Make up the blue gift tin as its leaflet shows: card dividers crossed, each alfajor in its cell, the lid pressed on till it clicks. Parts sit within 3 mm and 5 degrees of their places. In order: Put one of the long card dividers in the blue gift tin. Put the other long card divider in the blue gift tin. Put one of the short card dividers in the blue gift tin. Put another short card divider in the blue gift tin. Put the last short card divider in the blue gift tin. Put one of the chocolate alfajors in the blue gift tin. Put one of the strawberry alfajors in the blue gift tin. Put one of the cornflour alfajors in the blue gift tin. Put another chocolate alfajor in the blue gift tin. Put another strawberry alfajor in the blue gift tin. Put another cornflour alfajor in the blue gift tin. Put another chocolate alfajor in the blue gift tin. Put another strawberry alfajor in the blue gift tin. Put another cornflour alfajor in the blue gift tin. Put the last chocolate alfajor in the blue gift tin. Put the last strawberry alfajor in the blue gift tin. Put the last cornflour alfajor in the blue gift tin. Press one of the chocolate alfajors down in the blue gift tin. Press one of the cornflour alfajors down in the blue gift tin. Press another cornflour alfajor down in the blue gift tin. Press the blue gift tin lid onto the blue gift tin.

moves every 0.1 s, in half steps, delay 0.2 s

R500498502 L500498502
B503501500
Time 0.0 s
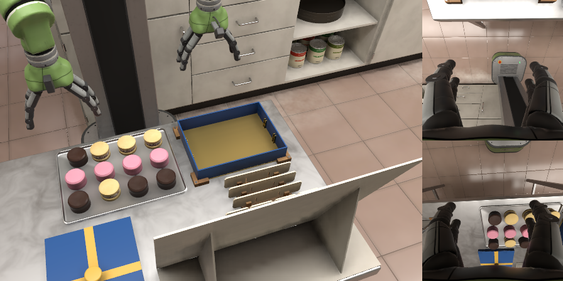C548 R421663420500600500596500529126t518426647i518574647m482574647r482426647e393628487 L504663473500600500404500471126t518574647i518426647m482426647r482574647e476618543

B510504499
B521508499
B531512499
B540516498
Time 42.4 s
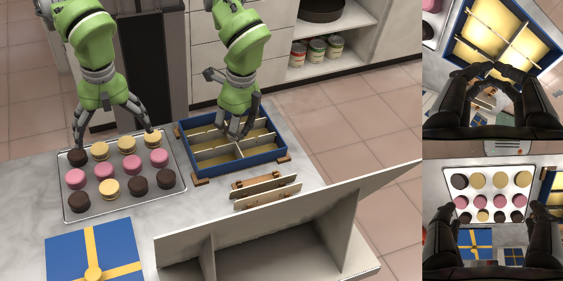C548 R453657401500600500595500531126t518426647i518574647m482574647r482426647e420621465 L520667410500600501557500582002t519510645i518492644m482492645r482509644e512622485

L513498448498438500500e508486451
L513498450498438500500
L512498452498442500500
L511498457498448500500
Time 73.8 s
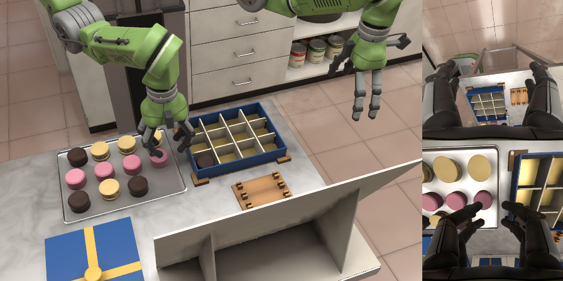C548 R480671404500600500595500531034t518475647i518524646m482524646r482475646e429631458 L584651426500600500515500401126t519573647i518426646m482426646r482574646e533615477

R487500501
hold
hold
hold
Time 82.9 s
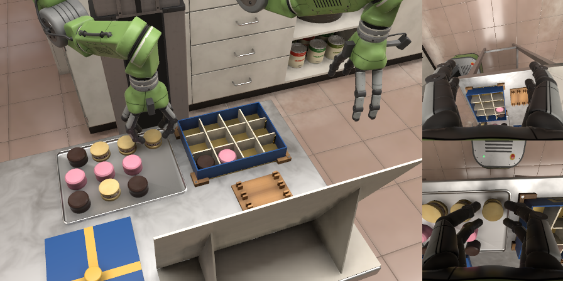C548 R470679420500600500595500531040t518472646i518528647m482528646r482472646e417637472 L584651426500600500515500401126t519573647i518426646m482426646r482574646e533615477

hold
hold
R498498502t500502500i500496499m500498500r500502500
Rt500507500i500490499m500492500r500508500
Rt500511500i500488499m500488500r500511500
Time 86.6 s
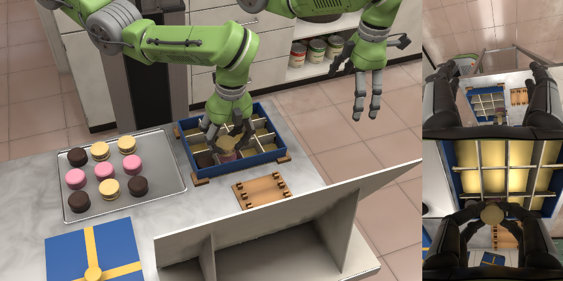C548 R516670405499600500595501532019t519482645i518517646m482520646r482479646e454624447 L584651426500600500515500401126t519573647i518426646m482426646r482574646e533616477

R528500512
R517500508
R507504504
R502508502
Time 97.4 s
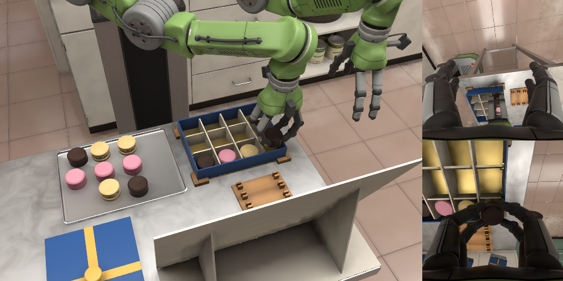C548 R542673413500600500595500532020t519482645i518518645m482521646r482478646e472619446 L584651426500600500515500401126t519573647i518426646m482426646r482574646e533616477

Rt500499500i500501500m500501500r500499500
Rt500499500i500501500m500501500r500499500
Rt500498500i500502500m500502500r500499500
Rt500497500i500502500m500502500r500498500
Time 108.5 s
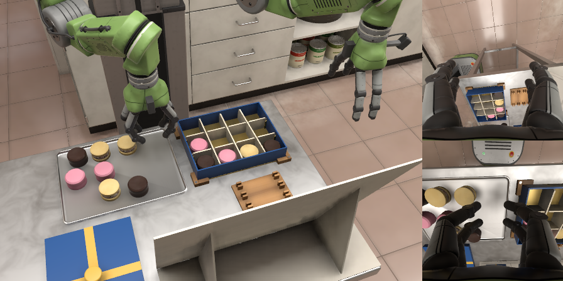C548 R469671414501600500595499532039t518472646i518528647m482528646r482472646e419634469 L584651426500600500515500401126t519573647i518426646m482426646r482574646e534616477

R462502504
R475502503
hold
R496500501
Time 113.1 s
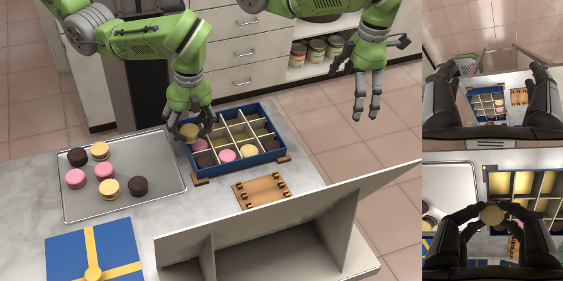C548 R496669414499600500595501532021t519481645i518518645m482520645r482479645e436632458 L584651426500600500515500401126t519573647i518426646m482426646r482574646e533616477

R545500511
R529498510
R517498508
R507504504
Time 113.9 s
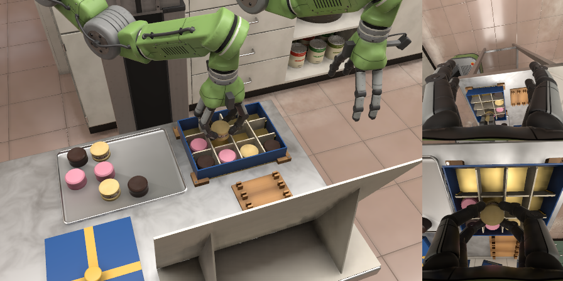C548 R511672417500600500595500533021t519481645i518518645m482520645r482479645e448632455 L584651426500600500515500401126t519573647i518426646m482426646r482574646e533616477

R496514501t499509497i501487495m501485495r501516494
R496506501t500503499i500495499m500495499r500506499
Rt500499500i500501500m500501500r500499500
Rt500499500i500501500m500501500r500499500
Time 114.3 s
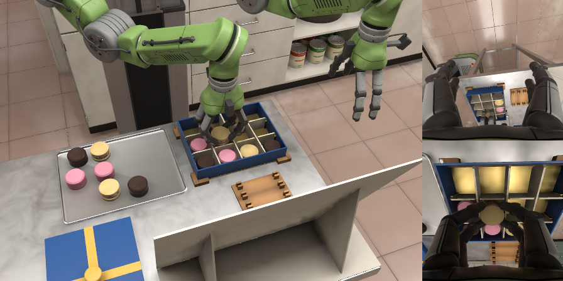C548 R511676417500600500595500533021t519481645i518518645m482520645r482479645e447634455 L585651426500600500515500401126t519573647i518426646m482426646r482574646e534616477

R498500502t500498500i500502500m500502500r500498500
Rt500498500i500502500m500502500r500498500
Rt500496500i500503500m500503500r500497500
R498498502t500496500i500503500r500497500
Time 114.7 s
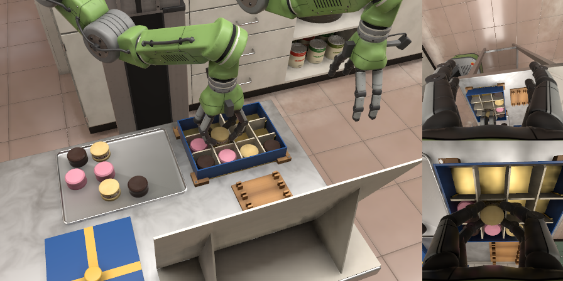C548 R511676417500600500595500532025t519479645i518520645m482523646r482476646e447635455 L584651426500600500515500401126t519573647i518426646m482426646r482574646e533616477

Ri500503500
Rt499498500i500504500m500502500
Rt499498501i500503501
Rt499498501i500503501m500502501
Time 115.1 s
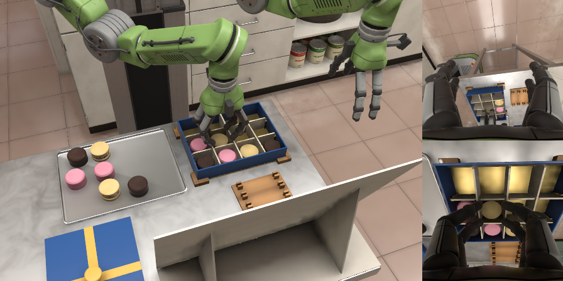C548 R511676417500600500595500532033t519475645i518524646m482525646r482474646e447635455 L584651426500600500515500401126t519573647i518426646m482426646r482574646e533616477

Rr500499501
hold
Rm500501500
Rr500499500
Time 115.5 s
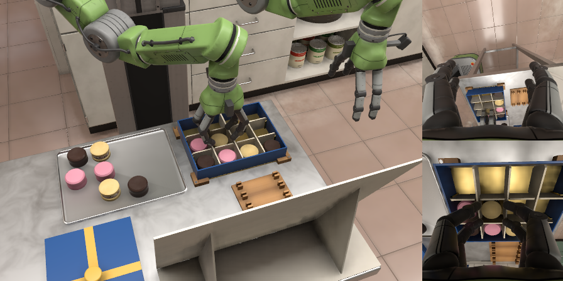C548 R511676417500600500595500532037t518473646i518526646m482526646r482473646e447635455 L584651426500600500515500401126t519573647i518426646m482426646r482574646e533616477

Rm500502500
R498498502m500501500e507510497
R496488501i500501500
R493480496t500502500i500499500m500499500r500501500
R478480487500502500500t500503499i500495499m500495499r500505499
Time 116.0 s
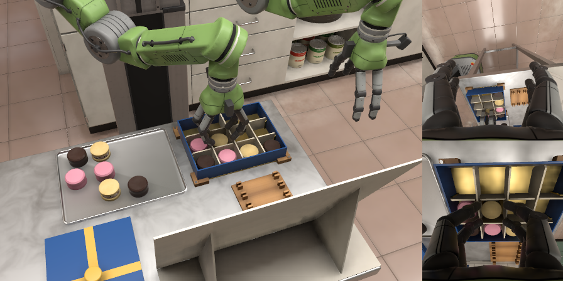C548 R511676417500600500595500532038t518473646i518527646m482527646r482473646e447635455 L584651426500600500515500401126t519573647i518426646m482426646r482574646e534616477

R460488477t500507498i500489497m500490497r500511497
R446488466t500501500i500498500m500499500r500501500
R435488458502500500500t500498501i500503501
R423492449m500505502r500495502
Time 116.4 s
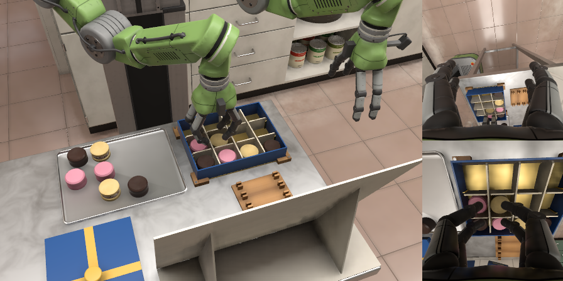C548 R505672413500600500595500532027t518477645i518521645m482521645r482479645e445635454 L585651426500600500515500401126t519573647i518426646m482426646r482574646e534616477

R414498443
R409502440
R410502440
R414502443
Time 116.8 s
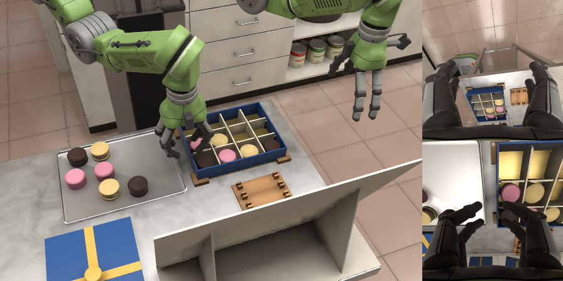C548 R488671401500600501595499532035t518474646i518525646m482525646r482475647e438634453 L584651426500600500515500401126t519573647i518426646m482426646r482574646e534616477

R419502446
R433502457
R451502469
R467500481
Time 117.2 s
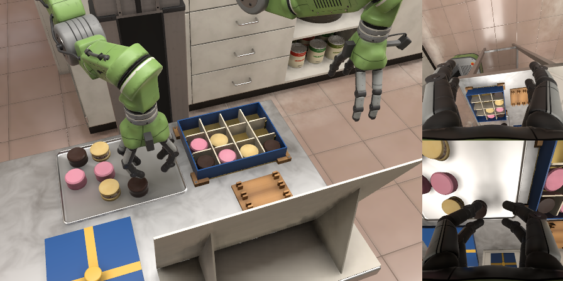C548 R473672390501600501595499532035t518474647i518525646m482525646r482475647e431634450 L584651426500600500515500401126t519573647i518426646m482426646r482574646e534616477

R480498490
R489498496
Re496478507
hold
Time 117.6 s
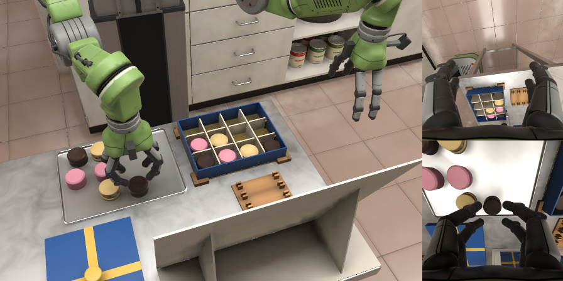C548 R465672385500600501595500532035t518474647i518525646m482525646r482475647e429634449 L584651426500600500515500401126t519573647i518426646m482426646r482574646e534616477

R500500502
hold
hold
hold
R498498502500492500500
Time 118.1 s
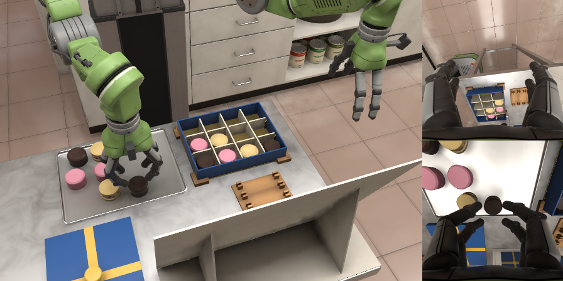C548 R465672385500600501595500532035t518474647i518525646m482525646r482475647e429633449 L584651426500600500515500401126t519573647i518426646m482426646r482574646e534616477

R498500502500482500500e498492502
R500500502498472500500
R499502504498462500500
R499504504500450498500
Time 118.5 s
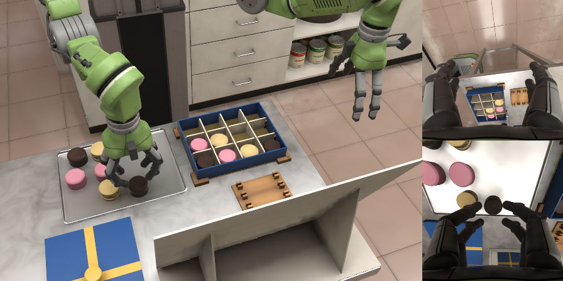C548 R465672385500600501592500540035t518474647i518525646m482525646r482475647e429632449 L584651426500600500515500401126t519573647i518426646m482426646r482574646e534616477

R497502503500442498500
R500504502500442500500
R499512504500448500500
R499520504498458500500
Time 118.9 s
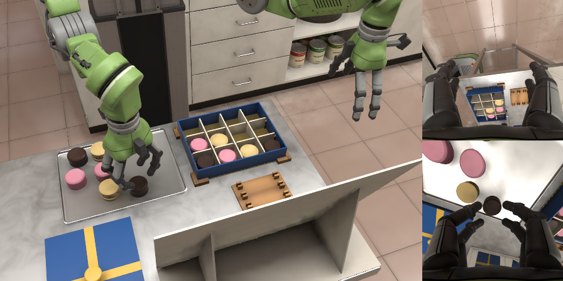C548 R465673385500600500570500572035t518474647i518525646m482525646r482475647e429631450 L584651426500600500515500401126t519573647i518426646m482426646r482574646e534616477

R498528502498470500500
R498526502500482500500
R498520502500492500500
R498516502
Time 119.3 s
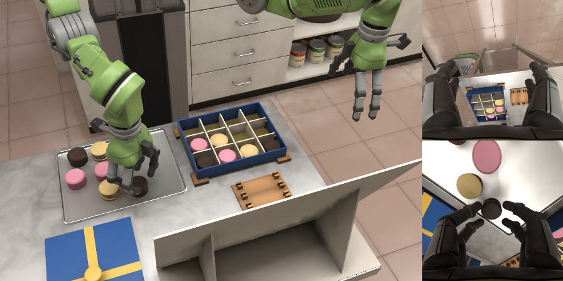C548 R465677385500600500548500588035t518474647i518525646m482525646r482475647e428632451 L584651426500600500515500401126t519573647i518426646m482426646r482574646e534616477

R500514502t500503500i500498500m500498500r500503500
Rt500505500i500495500m500495500r500505500
Rr500505500
Rt500505500i500495500m500495500r500505500
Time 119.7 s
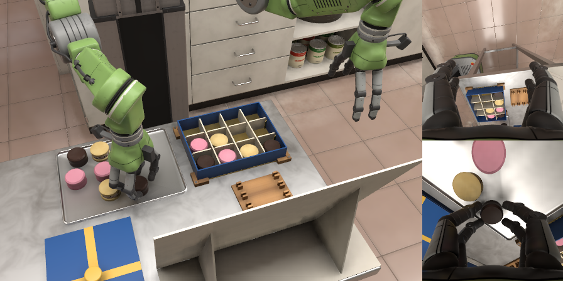C548 R465682385500600500545500589033t518476647i518525646m482525646r482476647e428634451 L584651426500600500515500401126t519573647i518426646m482426646r482574646e534616477

R498498502t500501500i500499500m500499500r500501500
R498488502t500506498i500491497m500491497r500510497
R498474502t500512495i500482493m500482493r500518493
R498454502t500516493i500476490m500476490r500524490
R498440502t500515494i500478491m500478491
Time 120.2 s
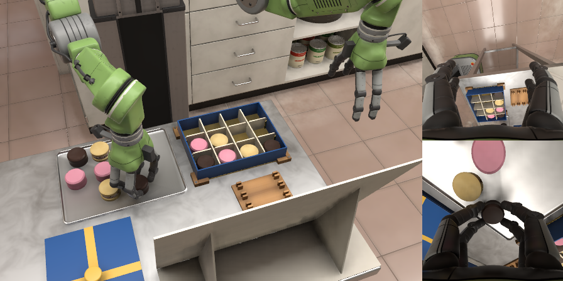C548 R465681385500600500545500589027t518479647i518522647m482522647r482479647e428633451 L584651426500600500515500401126t519573647i518426646m482426646r482574646e534616477

R500446502m500479492
R500464502
R498482502
hold
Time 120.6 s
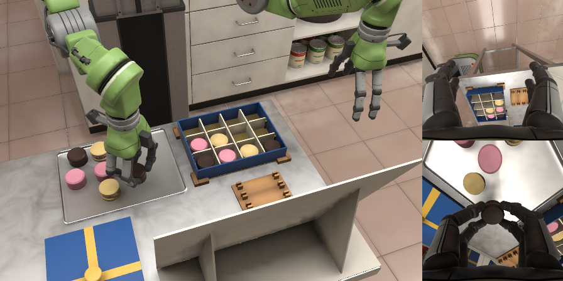C548 R465671385500600500545500589023t519481646i518520646m482519646r482481646e429629450 L584651426500600500515500401126t519573647i518426646m482426646r482574646e534616477

hold
hold
R505500507500506500500
R513500517500514500500
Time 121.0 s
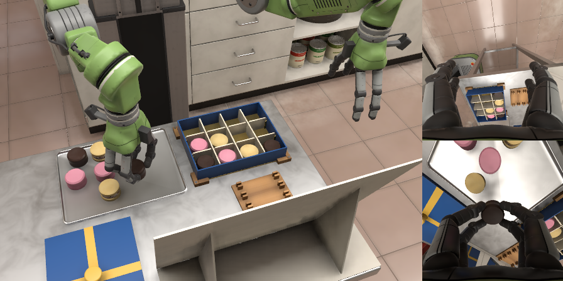C548 R465668385500600500545500589023t519481646i518520646m482519646r482481646e429627450 L584651426500600500515500401126t519573647i518426646m482426646r482574646e534616477

R527500528500524500500
R537500538500536500500e507504516 Le500502498
R549500549500546500500
R559502558500554498500
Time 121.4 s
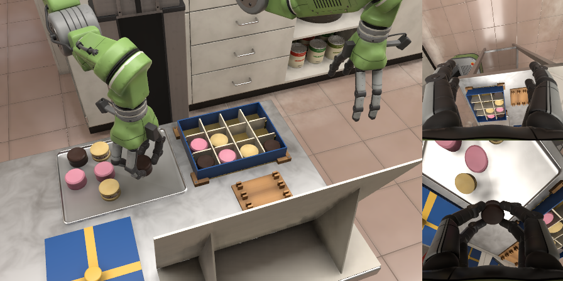C548 R469668389500600500557500582023t519481646i518520646m482519646r482481646e429628451 L584651426500600500515500401126t519573647i518426646m482426646r482574646e534616477

R569504562500554498500
R575502561500550500500
R584500559500542500500
R588502556500534498500
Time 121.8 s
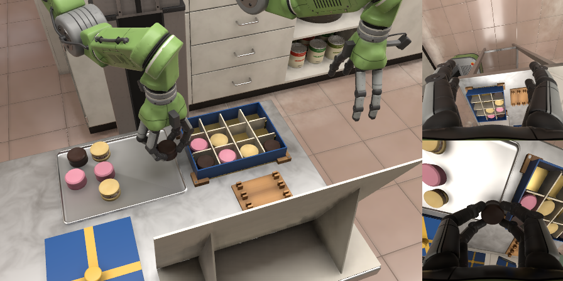C548 R483669402500600499584500555023t519481646i518520646m482519646r482481646e432631455 L584651426500600500515500401126t519573647i518426646m482426646r482574646e534616477

R592502550500522498500
R592500546502514498500
R591498542503508497500
R584500536
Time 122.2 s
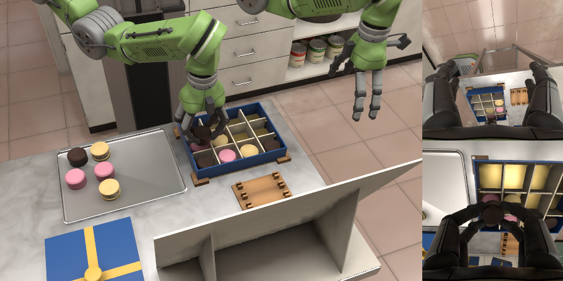C548 R503669413499600499594501535023t519481646i518520646m482519646r482481646e442632455 L584651426500600500515500401126t519573647i518426646m482426646r482574646e534616477

R568498527
R549498519498500498500
R532498513
R518498510
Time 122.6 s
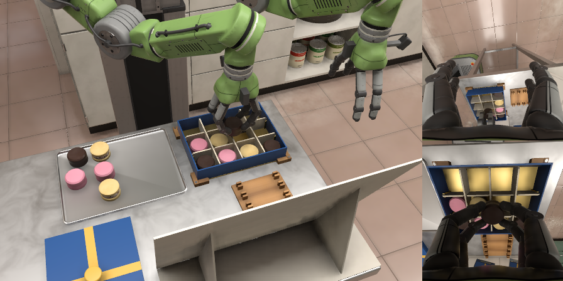C548 R519670419499600500595501532023t519481646i518520646m482519646r482481646e454631453 L585651426500600500515500401126t519573647i518426646m482426646r482574646e534616477

R507502506
R500508502
R498520500
R498526502
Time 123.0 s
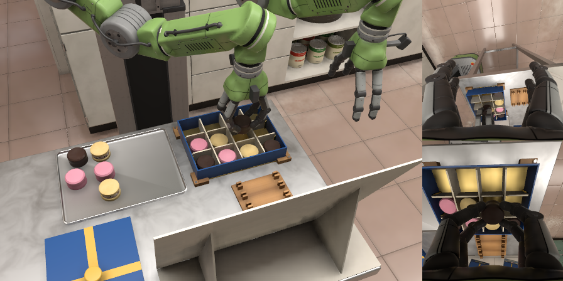C548 R524670422500600500595500532023t519481646i518520646m482519646r482481646e457630454 L584651426500600500515500401126t519573647i518426646m482426646r482574646e533616477

R498524502
R498516502t499510496i501484494m501485494r501517493
Rt500503499i500494498m500495498r500506498
Rt500499500i500501500m500501500r500499500
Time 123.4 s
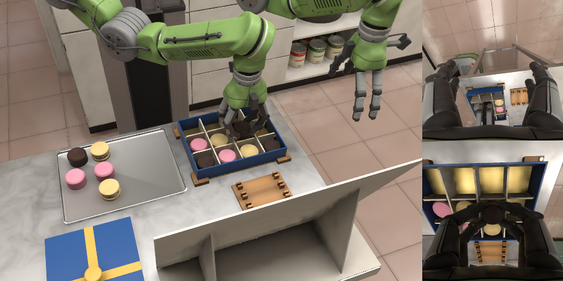C548 R524676421500600500595500532023t519481646i518520646m482519646r482481646e457633454 L585651426500600500515500401126t519573647i518426646m482426646r482574646e534616477

Rt500499500i500501500m500501500r500499500
Rt500498500i500502500m500501500r500498500
Rt500498500i500502500m500502500r500498500
Rt500495500i500505500m500505500r500494500
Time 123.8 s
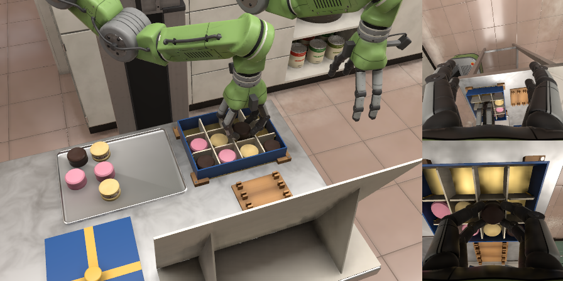C548 R524676422500600500595500532026t519480646i518522646m482521646r482479646e456633454 L584651426500600500515500401126t519573647i518426646m482426646r482574646e534616477

Rt499494500i500505500m500507500r500494500
Rm500505500
Rr500498500
Rt500499501i500501501m500501501
